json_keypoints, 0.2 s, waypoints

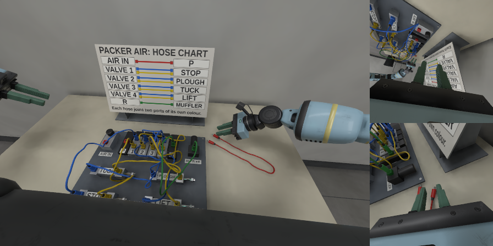R 534 -122 56, 14 73 -67, 98 -20 0, 25. L 463 522 253, 26 -70 -67, 94 34 0, 26. Base. Head 5 50. Camera 175 7 521, 64 6 -76, 9 -100 0
{"right": {"points": [516.9, -209.9, 136.3, 511.9, -117.8, 56.1, 556.5, -126.8, 55.9]}, "left": {"points": [432.2, 606.3, 332.7, 484.3, 530.2, 252.7, 441.5, 514.6, 252.5]}, "base": [0.0, 0.0, 0.000], "head": [0.094, 0.870]}

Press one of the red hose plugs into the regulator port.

{"right": {"points": [504.7, -204.7, 127.1, 512.0, -113.2, 46.6, 555.0, -128.0, 46.5]}, "left": {"points": [432.1, 606.4, 332.7, 484.2, 530.2, 252.6, 441.4, 514.7, 252.5]}, "base": [-0.1, -0.2, 0.000]}
